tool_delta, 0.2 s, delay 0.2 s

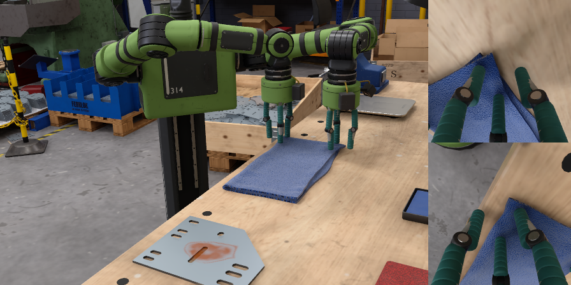R 141 436 1204, 1 100 0, 86 -1 50, 39. L 274 435 1128, 0 100 0, 87 0 -50, 39. Camera 1342, -2 35 94, 100 5 0

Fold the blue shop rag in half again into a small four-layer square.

R496497512500500500485 L496496512500500500484
